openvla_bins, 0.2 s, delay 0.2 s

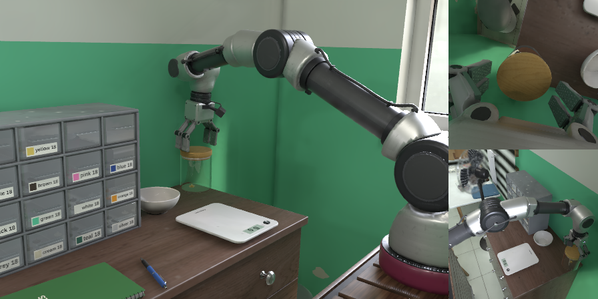R -88 -9 1443, -10 95 29, -64 16 -75, 112. Camera 460, 2 -97 -23

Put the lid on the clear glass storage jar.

143 111 105 128 128 128 255
